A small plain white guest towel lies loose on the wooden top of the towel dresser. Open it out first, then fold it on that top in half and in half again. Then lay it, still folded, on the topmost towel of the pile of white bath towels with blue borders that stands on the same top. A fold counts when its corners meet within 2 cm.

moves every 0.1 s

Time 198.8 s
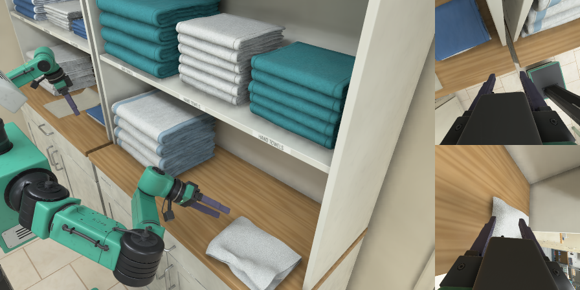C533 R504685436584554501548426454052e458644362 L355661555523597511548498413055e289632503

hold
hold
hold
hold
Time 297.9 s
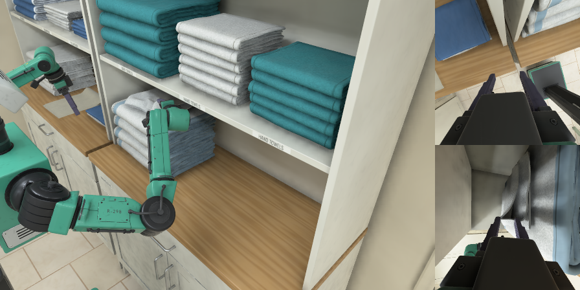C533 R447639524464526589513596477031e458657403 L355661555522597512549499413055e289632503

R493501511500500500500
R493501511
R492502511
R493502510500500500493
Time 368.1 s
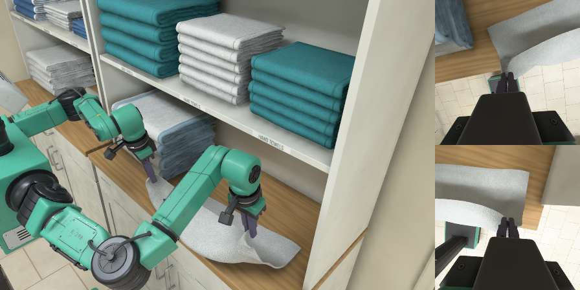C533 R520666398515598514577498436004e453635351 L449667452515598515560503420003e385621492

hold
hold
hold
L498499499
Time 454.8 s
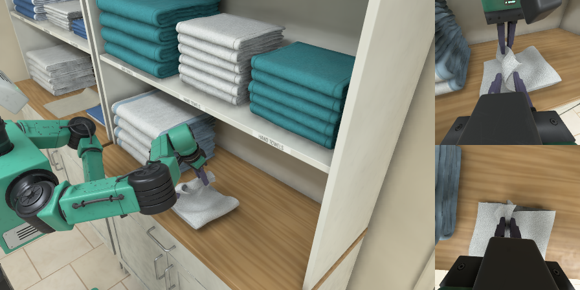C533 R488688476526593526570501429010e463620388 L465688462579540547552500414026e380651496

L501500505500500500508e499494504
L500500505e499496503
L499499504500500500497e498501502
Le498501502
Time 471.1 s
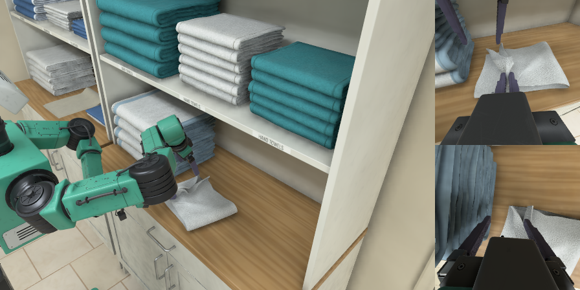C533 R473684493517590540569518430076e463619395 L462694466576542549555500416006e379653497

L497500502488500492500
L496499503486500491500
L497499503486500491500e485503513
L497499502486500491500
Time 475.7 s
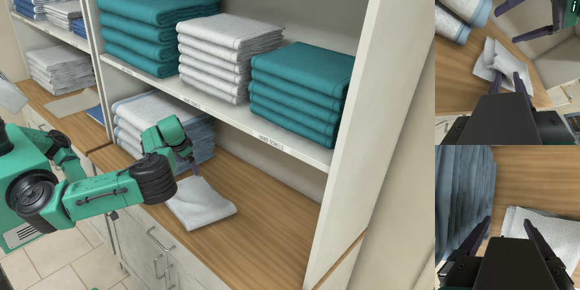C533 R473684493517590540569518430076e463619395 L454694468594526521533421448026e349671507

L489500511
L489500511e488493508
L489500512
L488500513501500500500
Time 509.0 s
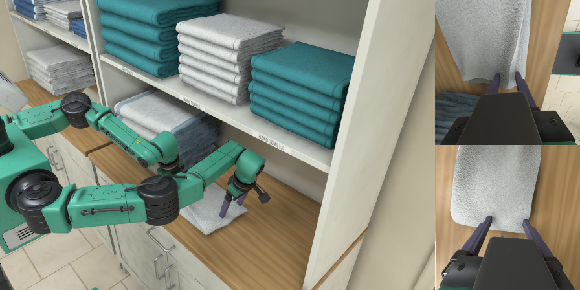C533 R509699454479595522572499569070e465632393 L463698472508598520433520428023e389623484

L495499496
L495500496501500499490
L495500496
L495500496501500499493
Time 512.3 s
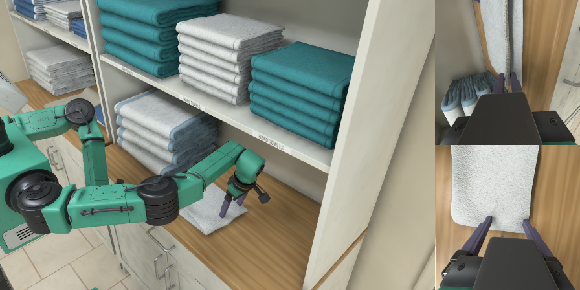C533 R509699454479595522572499569070e465632393 L459696469559550563466587463014e389629486

L495496497e499503503
L489498493500500500515
R499499499 L486499492
R499498499 L485498493499500501504
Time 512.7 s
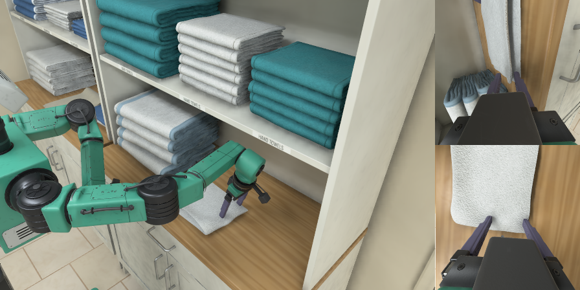C533 R509699454479595522572499569070e465632393 L455695467559550563466586463029e389630487

R499495500 L485497495498500502500
R499493500 L485495497497500503507
R501490499 L487492502494500504500
R503486499500500500500 L489489506493500504510
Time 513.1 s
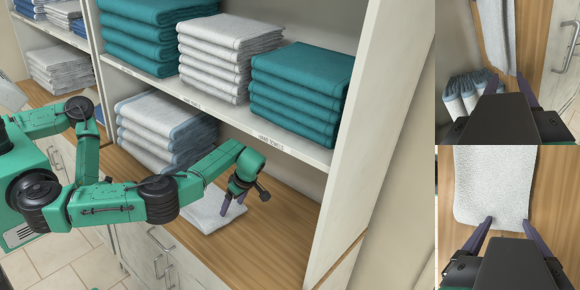C533 R510697453479595522572499569070e465631393 L450693465557556560462583459040e387628491

R505484500 L491488511491500504500
R506484499 L493486515490500504510
R507483499 L494485516490500505500
R507484499 L495485514491501504500
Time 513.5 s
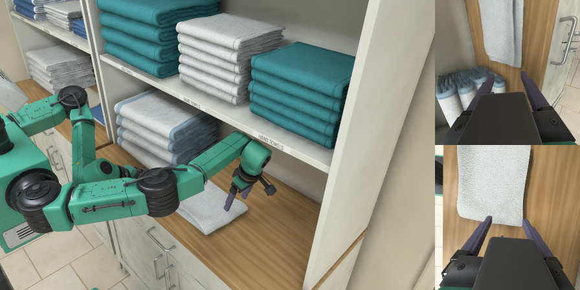C533 R513690453479595522572500569070e464629397 L447688471553568551457573448060e378624501

R503489499 L496490509494501502500
L498496503498500501500
hold
L499500499
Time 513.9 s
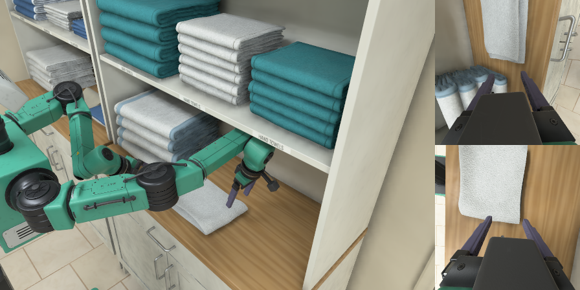C533 R515687453479595522572500569070e464629400 L446685473552571547455570444060e375623505

hold
R498499500
hold
L498500500
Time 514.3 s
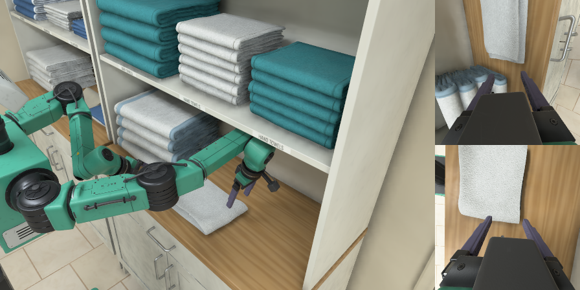C533 R515687453479595522572500569070e464629400 L446685473552571547455570444060e375623505

L498500500
hold
hold
R486500506499500499500 L494496503500500500505
R474502513498500498497 L490493506500500500510
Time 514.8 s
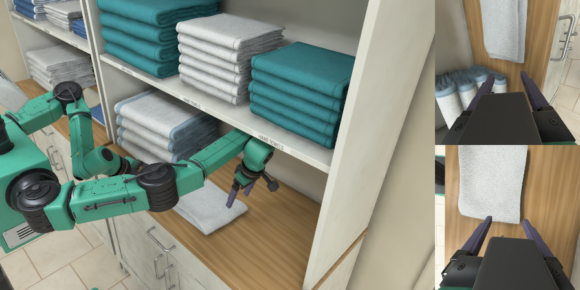C533 R513688454479595522572500569070e464628398 L445685474552571547455570444060e374623505

R468503515498500498500 L489492508
R468502516498500498500 L489492508500500500515
R470503516498500499500e499496495 L489493507
R472504516499500499497 L490493507e490494505
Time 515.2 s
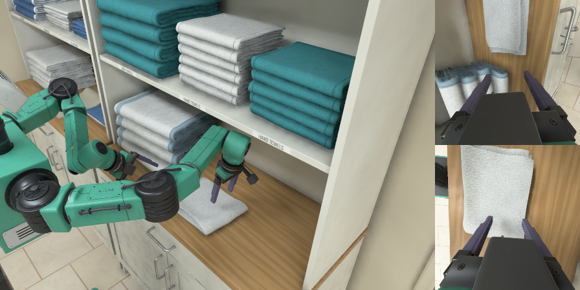C533 R501689461483597519572499569067e465627391 L441682477552571547455570444075e369621509

R474506515499500499500 L492494506e492492503
R477508513 L494496504e495496502
R482511510 L497498502
R487512509500500500500
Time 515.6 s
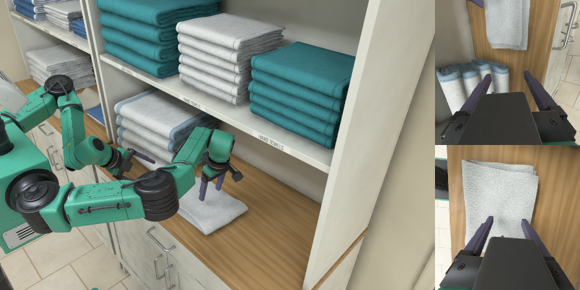C533 R492693466484597518572499569064e465627391 L439681479552571547455570444075e367619510

R492511506 L499499500
R495509503
R497508501
R497508500
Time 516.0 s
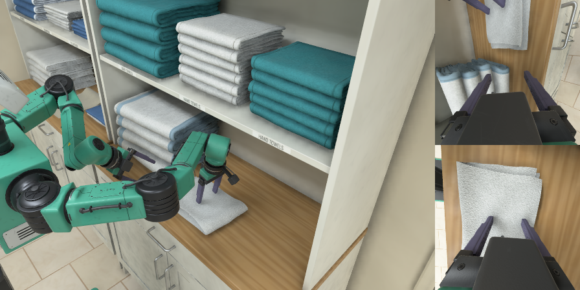C533 R489698468484597517572500569064e465629392 L439681479552571547455570444075e367619510

R494505498
R490502495
R486501493
R483501492
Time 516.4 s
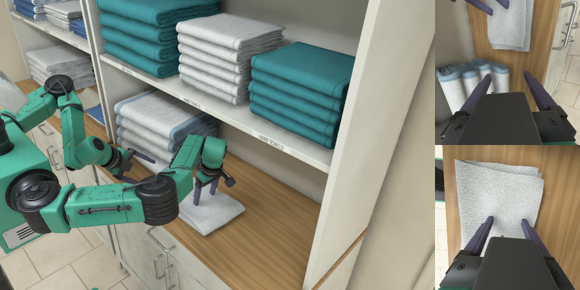C533 R486699467484597518572499569064e465629389 L439681479552571547455570444075e367619510

R482501491
R481501491
R481502491
R481502491
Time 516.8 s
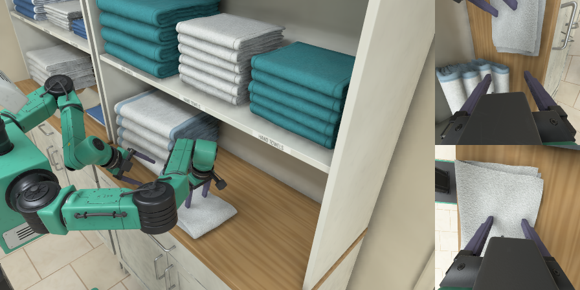C533 R480699464485597518572498569064e465629383 L439681479552571547455570444075e367619510

R481501491
R480501490e499496492
R481501490e499497492
R481501491
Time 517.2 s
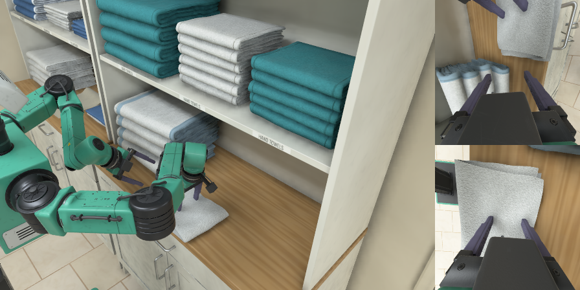C533 R472699460485597518572499569064e464628378 L439681479552571547455570444075e367619510

R482502491
R483502492
R484501493
R486501493
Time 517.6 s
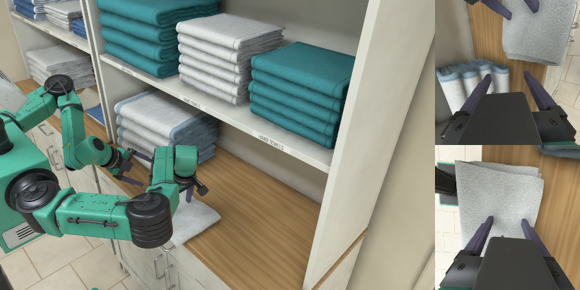C533 R466699457485597518572498569064e463629373 L439681479552571547455570444075e367619510

hold
R495501498
hold
hold
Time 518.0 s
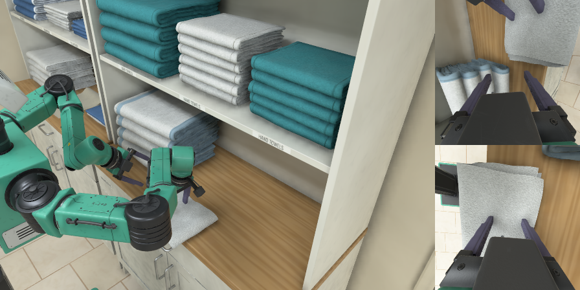C533 R464699456484597518572499569064e463629372 L439681479552571547455570444075e367619510

R498501499
hold
hold
L499499499
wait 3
R498500499 L499498500
R498494499e500493502 L499492500e500494500
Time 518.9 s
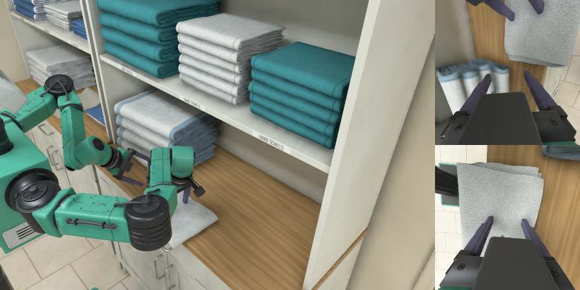C533 R464699456484597518572499569064e463629372 L439680478552571547455570444075e367619510

R498486499e500484502 L499484500e500486500
R498479499e500478502 L499477500e500480500
R498473500e500477502 L498473500e499477500
R499473500e500478502 L498474500e499477500
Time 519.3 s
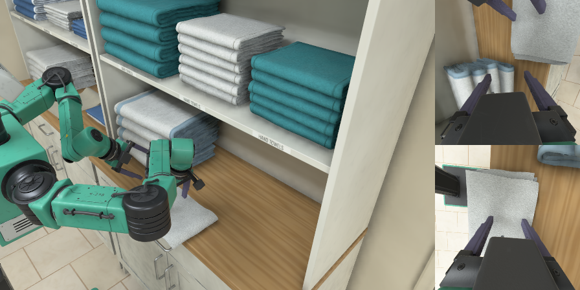C533 R464691456484597518572499569064e463621372 L439671479552571547455569444075e366611510

R499475500e500479502 L499476500e500478500
R499477500e500478502 L499477500e500479500
R499479500e500479502 L499479500e500480500
R499480500e500480502 L499480500e500481500
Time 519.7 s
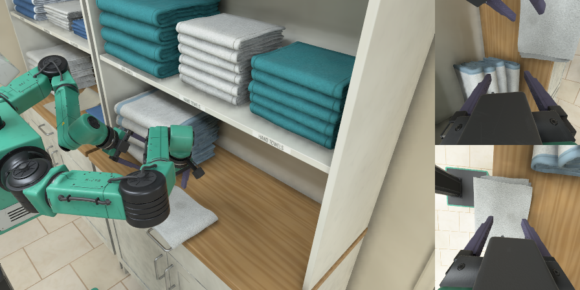C533 R464681456484597518572499569064e463612372 L439662479552571547455570444075e366602510

R499480499e500481502 L499481500e500481500
R499481499e500482502 L498482500e500482500
R499484500e501483502 L498484500e501483500
R499488500e501484503 L499488500e502485500
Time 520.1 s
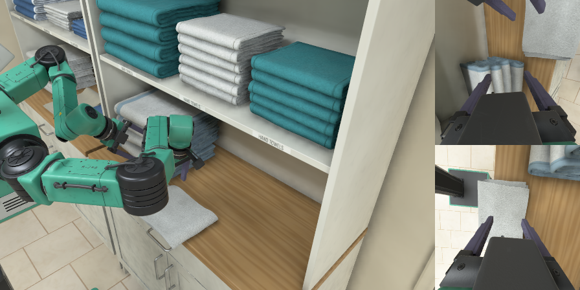C533 R464673456484597518572499569064e463604372 L439654479552571547455570444075e366594510

hold
hold
R498500500
hold
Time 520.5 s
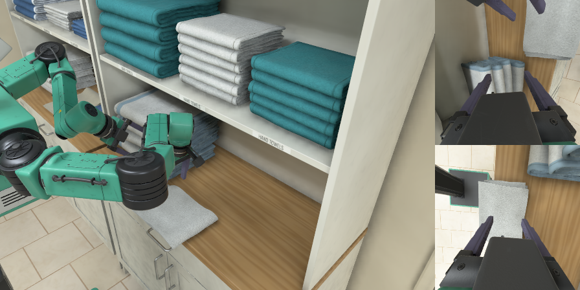C533 R464672456484597517572499569064e463602373 L439653479552571547455569444075e367592510

hold
R496498481500500500508 L484504496500500499503
R495499464500500500516 L472508494500500499505
R494499465 L474507493
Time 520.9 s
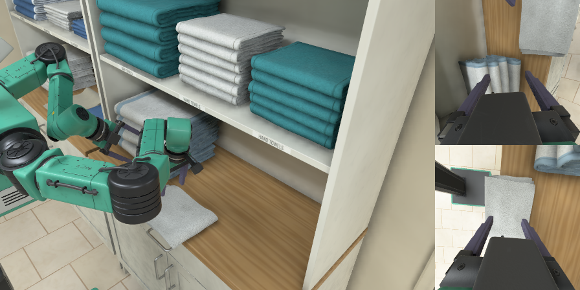C533 R463672447484597518572499569064e461603365 L432655477553571547455570444080e365593511

R495498476 L482504493e499513503
R497499483 L488504494500501500500e496550509
R498500485 L489504498e490581507
R498500485 L488505501e485589497
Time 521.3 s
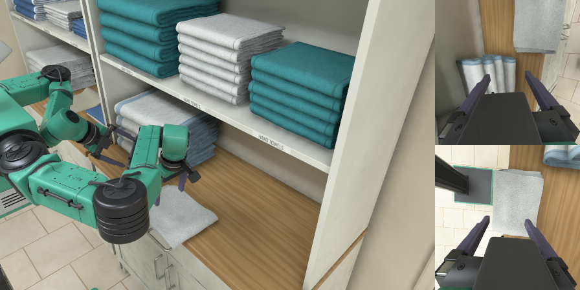C533 R463672439484597518572499569080e457605357 L427657475553571545454569444080e363612514

R497499488 L487503502501498500500e486567490
R497499492 L491502501e493534491
hold
hold
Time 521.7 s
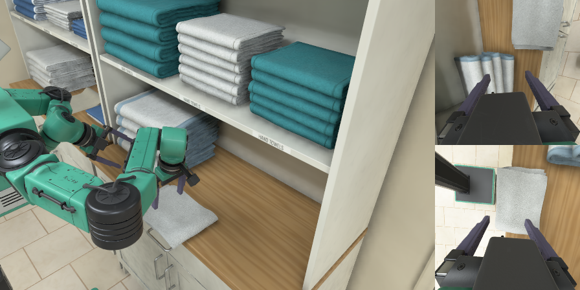C533 R462672436484597518572499569080e455605354 L424658475552571547455570444080e359629511

hold
R498499501
hold
R499499499
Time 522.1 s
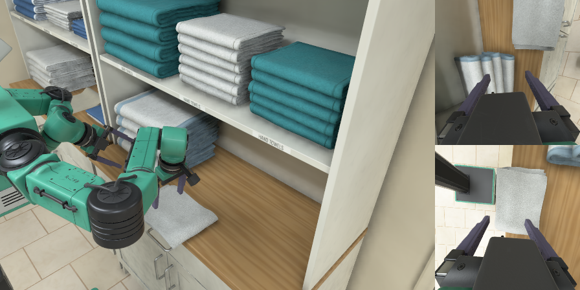C533 R462672437484597517572500569080e455605354 L425658475552571547455570444080e359629511

R502502497499500498500
R505506493497500497500
R508509490495500496500
R511512486494500494500
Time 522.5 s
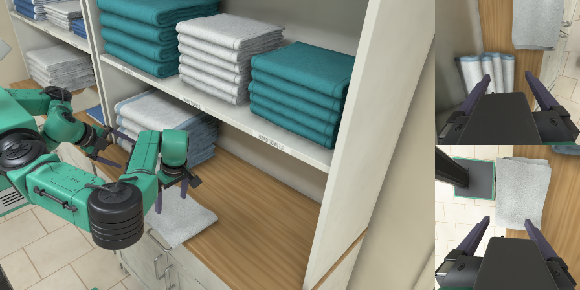C533 R465675433488599513572500569080e455605354 L425658475552571547455570444080e359629511

R513514482493500492500
R515515479491500490500
R518516475490500489500
R520517472489499488500
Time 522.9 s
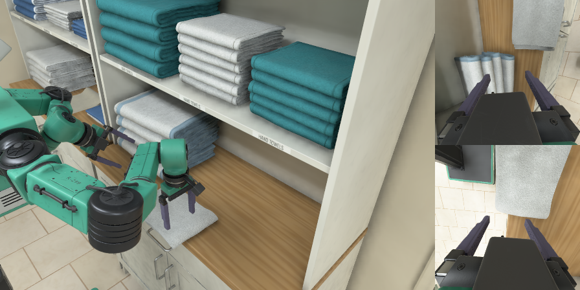C533 R473682424502600500572498570080e455607353 L425658475552571547455570444080e359629511

R521517469487499486500
R522515466486499484500
R523512464486498483500
R523508463485497482500
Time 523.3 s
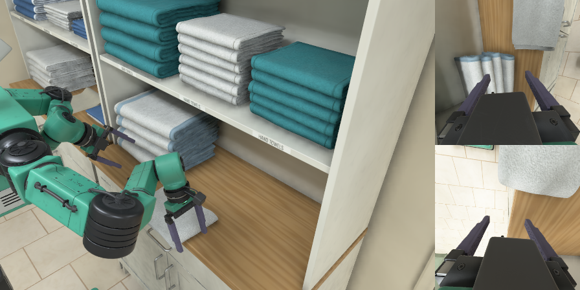C533 R483689409525595480569497572080e454609352 L425658475552571547455570444080e359629511

R523504463484496480500
R521500464485495479500e495508496
R519495467485493478500e494508495
R516490470485492477500e495506495
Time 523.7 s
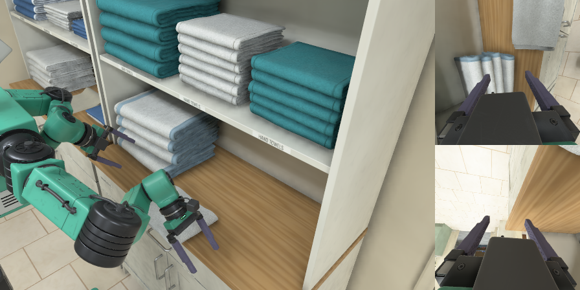C533 R492688395554576465561493579080e452612349 L425658475552571547455570444080e359630511

R512486475486491476500e495504496
R507482479487489476500e495503495
R503478485488487476500e494502495
R500476491488484477500e494502494
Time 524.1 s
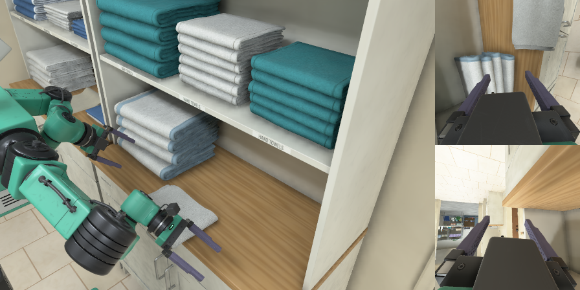C533 R495680387582546465544490589080e449613347 L425658475552571547455570444080e359629511

R498476497486481479500
R497476503489478479500
R500476514505479477500
R506479524526481480500
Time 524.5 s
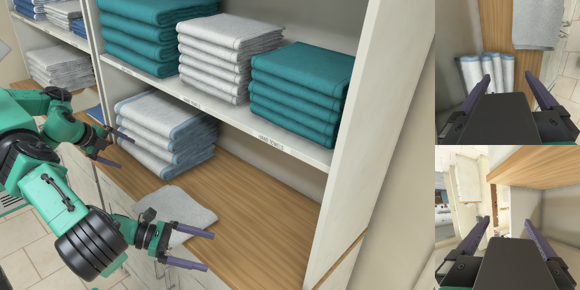C533 R495671390598516491512482598080e447612344 L425658475552571547455570444080e359629511

R509483528538481486500e496493496
R506486528541480492500e497492496
R501490527539479497500e500490499 Le500499500
R497494526535478501500e501492499
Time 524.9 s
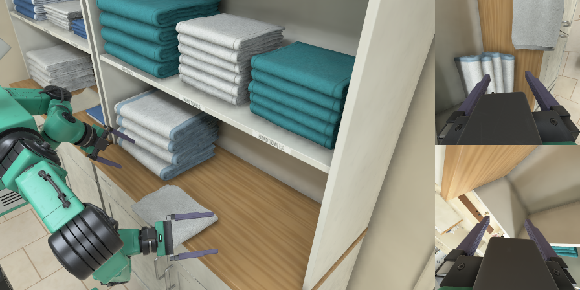C533 R497666401597502524484433572080e445609342 L425658475552571547455570444080e359629511

R492497527534476505500e500492499
R489501523529476509500e499491498
R487505518523477513500e499490499 Le500500500
R485509514519479515500e499490499
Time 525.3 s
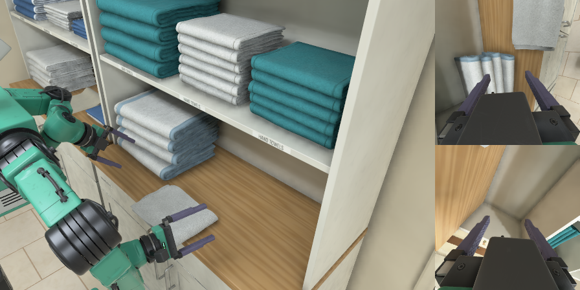C533 R493667411583500556478408532080e445606342 L425658475552571547455570444080e359629511

R484513510515481517500e499490499
R484515507512482518500e500493501
R485517503509484519500
R485518500506487519500
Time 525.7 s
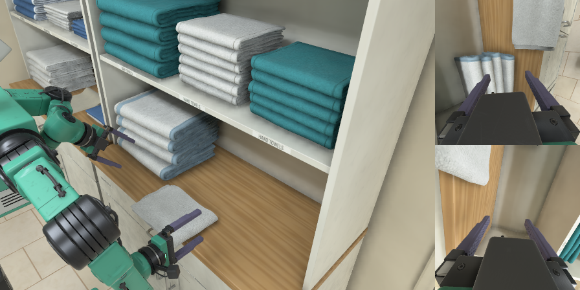C533 R486674413566509575499401513080e445603342 L425658475552571547455570444080e359629511

R486517497504489518500
R487516494502490517500
R489514492499490513500
R490509492497489508500
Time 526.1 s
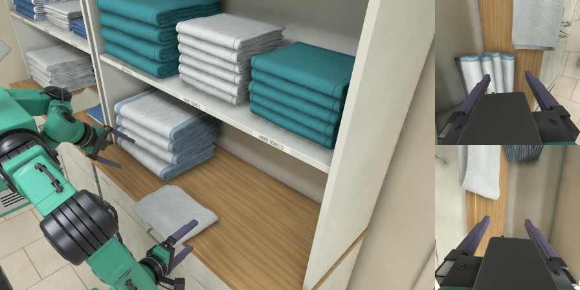C533 R482681410550521584518403513080e445600342 L425658475552571547455570444080e359629511

R491503493495488502500e502490504
R493498494495489497500e503490505
R494496496495490495500
R496496497496492496500
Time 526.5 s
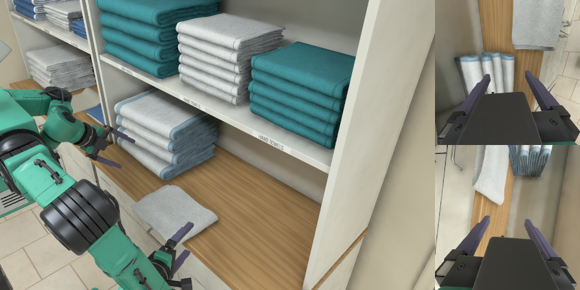C533 R479681408538525589512403522080e446596343 L425658475552571547455570444080e359629511

R496498497498494497500
R497499498499496498500
hold
hold
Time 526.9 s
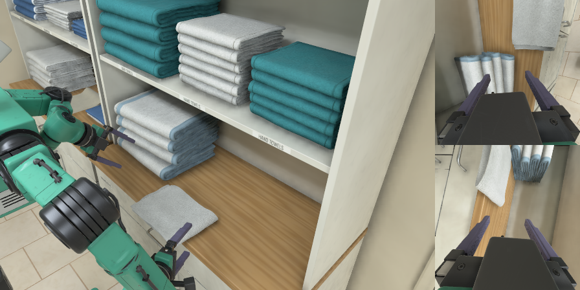C533 R479681407534526590509403524080e446595344 L425658475552571547455570444080e359629511

hold
L499500500499500500500
L502501500498500498500
L507503501496500495500e490509500
L511505502494500491500e483518498
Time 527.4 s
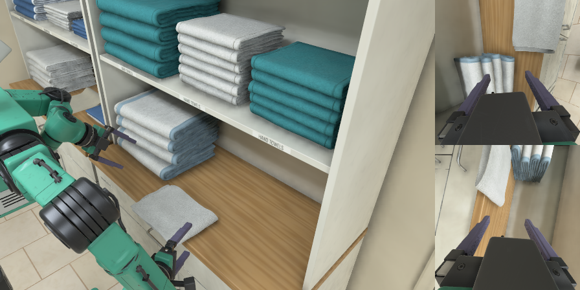C533 R479681407534526590509403524080e446595344 L426659475555571545457569442080e358631511

L514506504493501488500e476523498
L516507507494502485500e469525497
L514507510497502483500e463526494
L509508512502504482500e458525491
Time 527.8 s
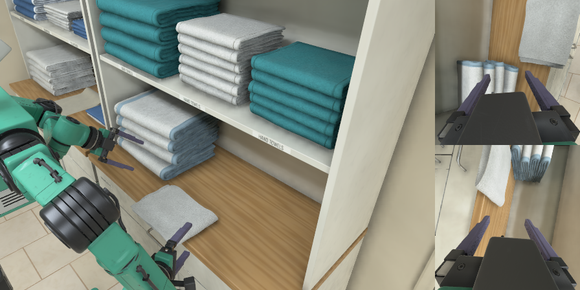C533 R479681407534526590509403524080e446595344 L433662478568562538470571437080e346641509

L503509511507507483500e452522490
L496511507512510486500e451518487
L489513499516512489500e452512486
L483516489518515493500e454507486
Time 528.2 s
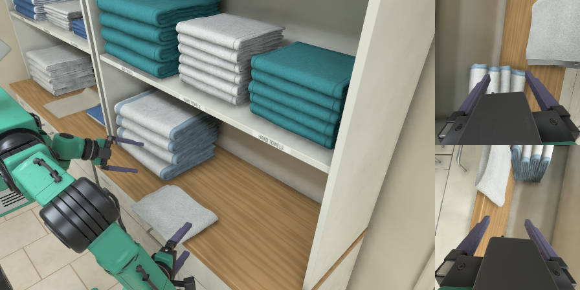C533 R479681407534526590509403524080e446595344 L433667481583542536478585452080e326649504

L478519479519518496500e457501487
L476522473519519499500e462497488
L476523470517519501500e469495490
L477521472513517502500e476494493
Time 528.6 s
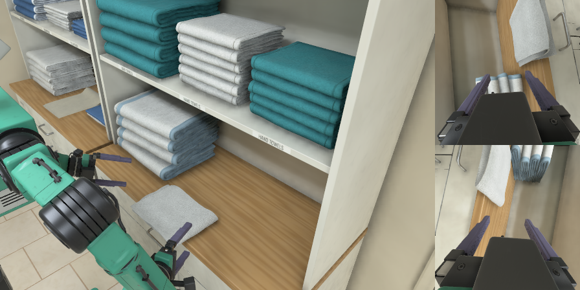C533 R479681407534526590509403524080e446595344 L423676470592532522471594483080e310649499

L482516478509513502500e483494496
L489509487505508501500e491496498
L495503495
hold
